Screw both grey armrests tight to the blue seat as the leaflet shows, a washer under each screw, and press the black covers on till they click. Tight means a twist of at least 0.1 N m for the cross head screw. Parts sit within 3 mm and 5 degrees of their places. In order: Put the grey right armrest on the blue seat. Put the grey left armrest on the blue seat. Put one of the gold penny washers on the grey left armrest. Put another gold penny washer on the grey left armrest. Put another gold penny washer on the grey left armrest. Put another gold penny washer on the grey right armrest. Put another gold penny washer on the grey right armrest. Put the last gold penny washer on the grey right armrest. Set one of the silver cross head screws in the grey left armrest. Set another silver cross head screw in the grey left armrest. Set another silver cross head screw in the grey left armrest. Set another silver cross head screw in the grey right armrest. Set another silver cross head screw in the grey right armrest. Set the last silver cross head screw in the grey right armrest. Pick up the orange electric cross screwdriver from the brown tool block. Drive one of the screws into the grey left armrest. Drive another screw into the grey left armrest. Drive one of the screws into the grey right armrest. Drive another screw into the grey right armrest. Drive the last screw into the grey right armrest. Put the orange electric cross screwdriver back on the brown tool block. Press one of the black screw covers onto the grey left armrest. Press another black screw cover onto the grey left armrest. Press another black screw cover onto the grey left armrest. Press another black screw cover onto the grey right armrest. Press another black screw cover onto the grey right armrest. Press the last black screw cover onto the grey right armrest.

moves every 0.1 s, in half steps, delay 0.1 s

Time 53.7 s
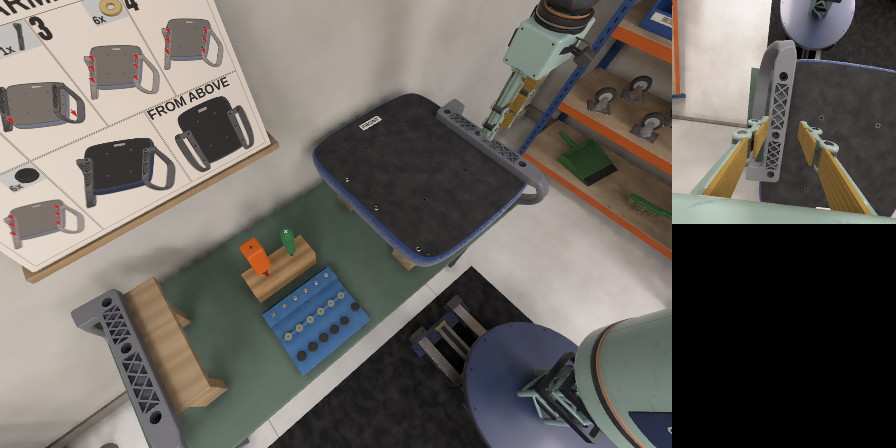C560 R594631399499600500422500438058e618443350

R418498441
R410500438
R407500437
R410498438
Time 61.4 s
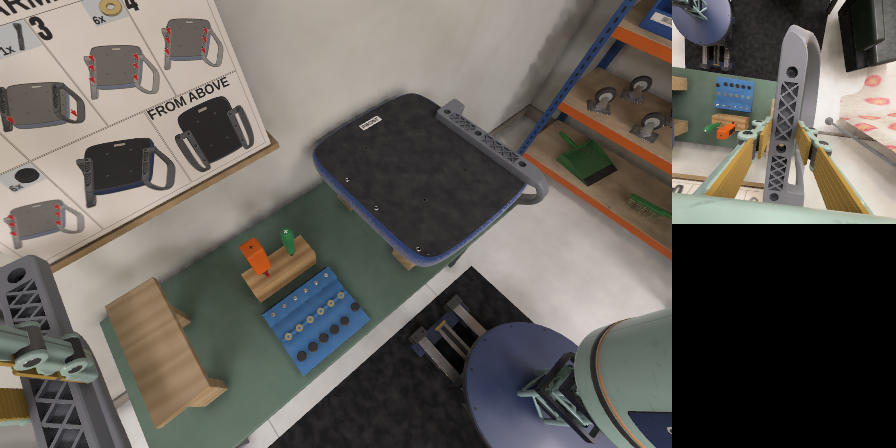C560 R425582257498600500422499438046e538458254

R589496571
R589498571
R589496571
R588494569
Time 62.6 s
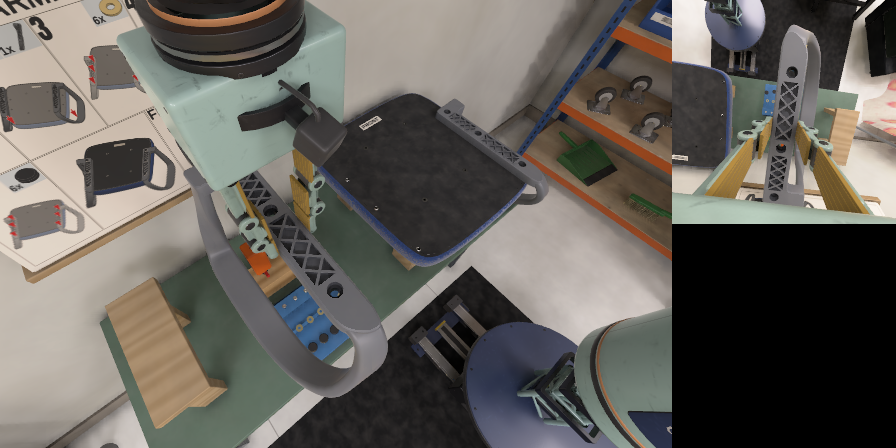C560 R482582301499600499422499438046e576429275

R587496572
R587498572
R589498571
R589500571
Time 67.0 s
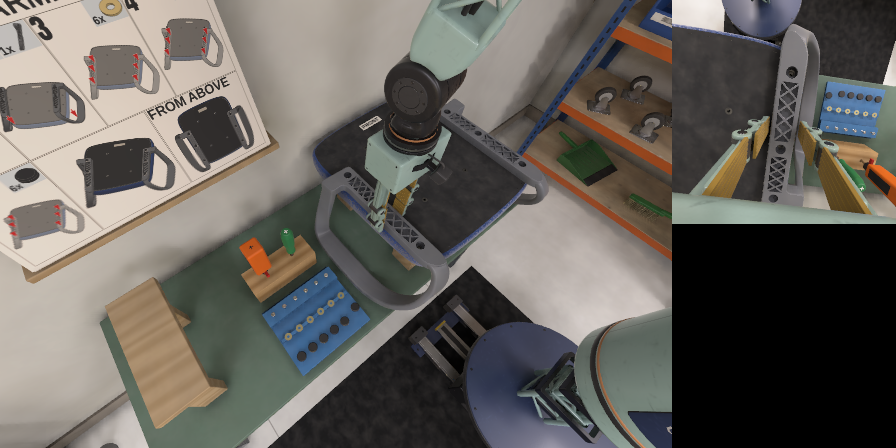C560 R525648345499600499422499437059e563455320

R496456495500502500469
R491452488500508500500
R482466481500518500500
R473480469499528498500
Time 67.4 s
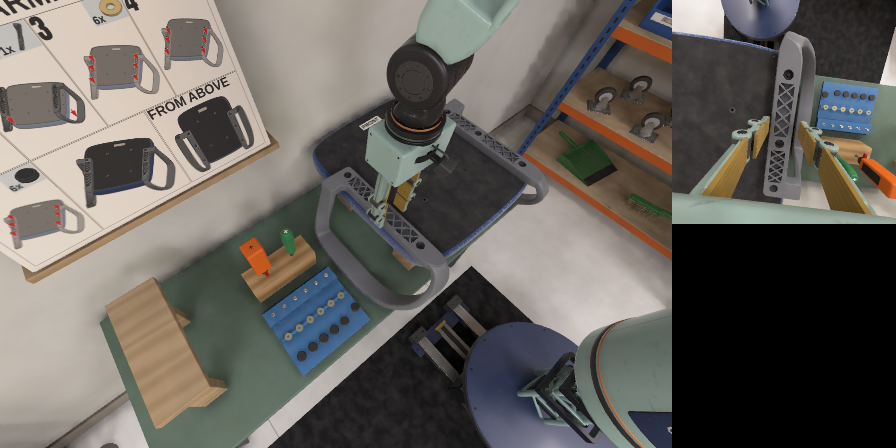C560 R524641344499600500421499439058e566450316

R466486462500534500500
R459494456500536500500
R461502455498538501500
R465514460498538501500
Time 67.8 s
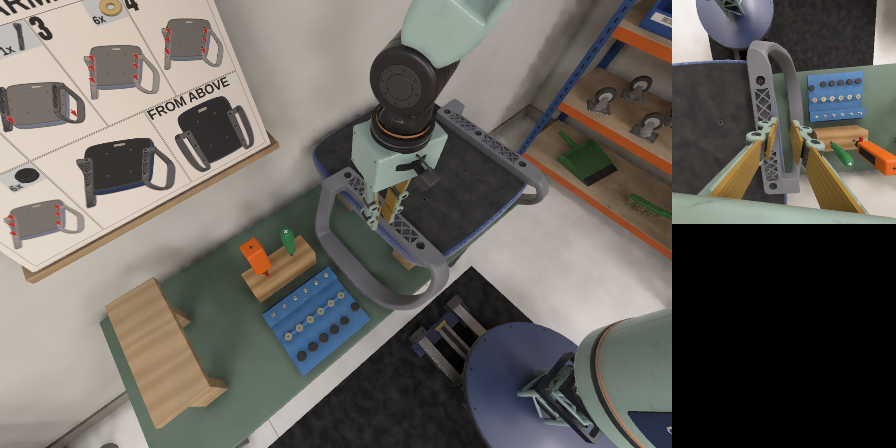C560 R518638337499600500409500460028e564448309

R473524468498538501500
R477532474498538501500
R481540479498538501500
R482548481499538503500
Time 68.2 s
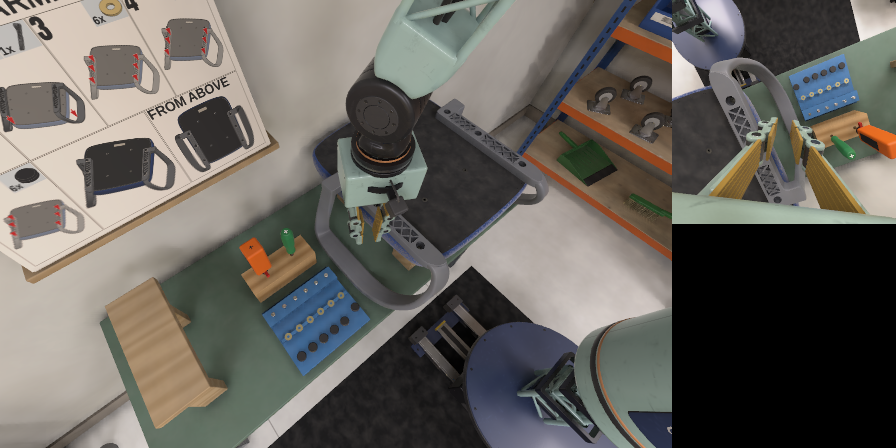C560 R511642329500600500401500487028e557452305

R484552480499538503500
R483556479499538503500
R481556477501536502500
R481556477501536502500
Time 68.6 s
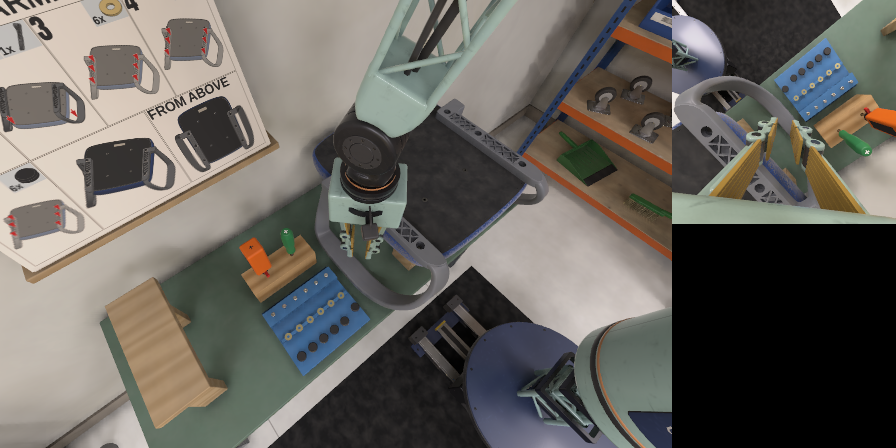C560 R508653325500600500401500516028e549460305

R483554477499538503500
R484554480499538503500
R482554481501536502500
R482556481500536500500
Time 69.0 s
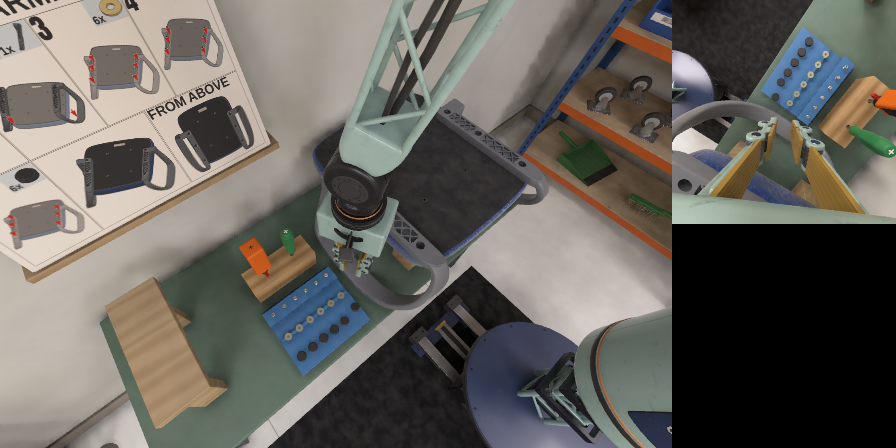C560 R504665321500600500410500543028e540469305

R484556480499538503500
R485552482499538503500
R485546484501536502500
R486548486501530502500
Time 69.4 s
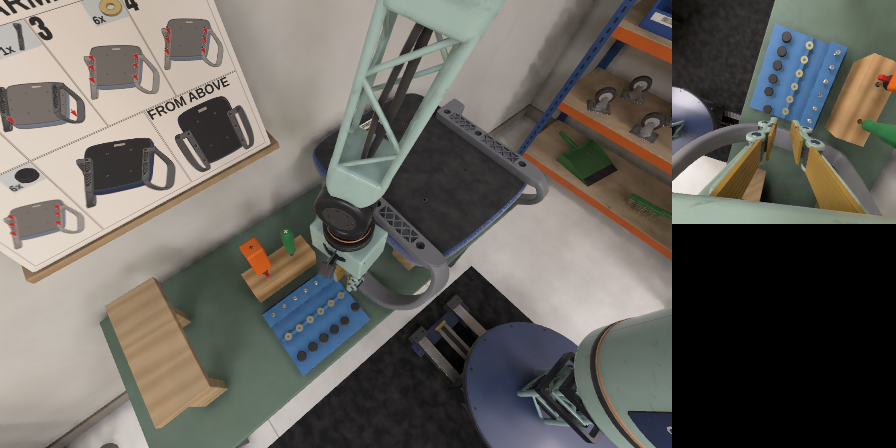C560 R500677317500600499425500566028e532480304

R491554486501522502500
R495556491
R496548495
R497528499499500503500
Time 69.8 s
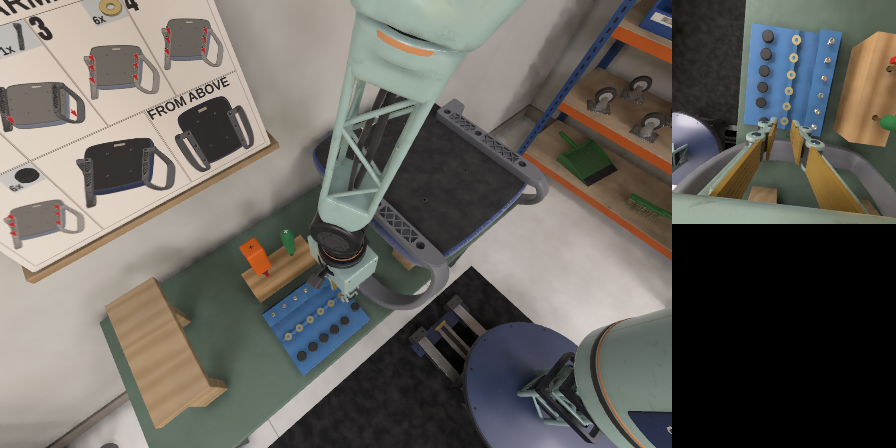C560 R498688314500600500437500578028e526490303

hold
hold
hold
R498512501
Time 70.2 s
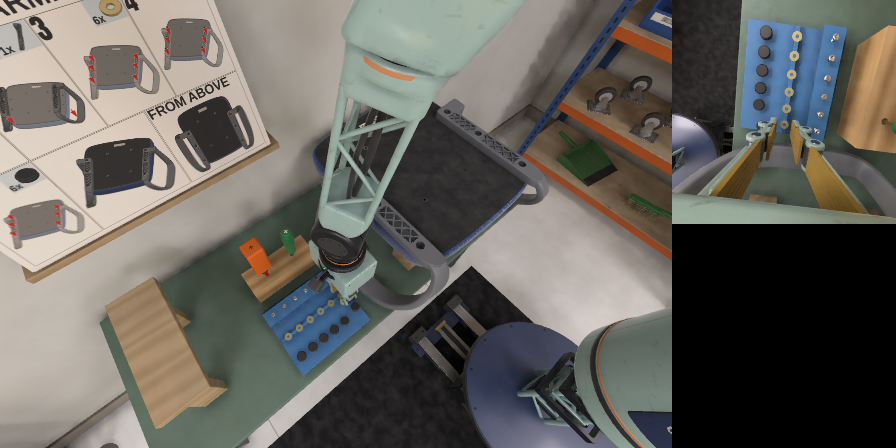C560 R498692314499600499438500578027e525493304

R498524501
R498526501
R500518500
hold
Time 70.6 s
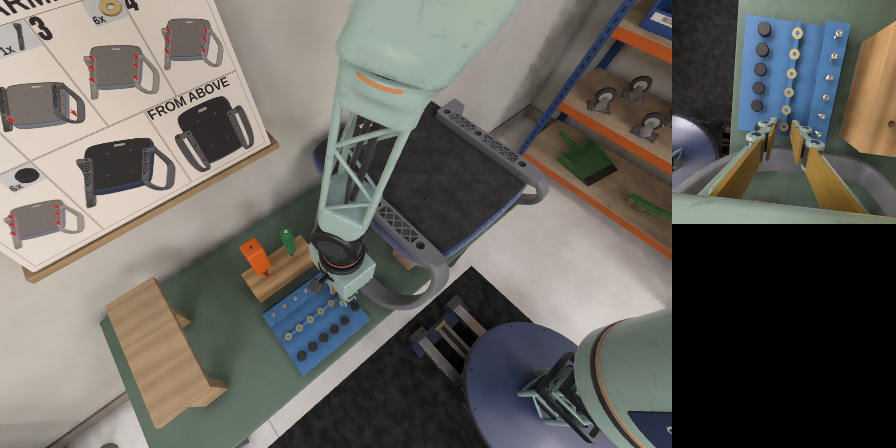C560 R498695314499600499438500578027e523496305

R500504500
hold
R500500500502500499486
hold
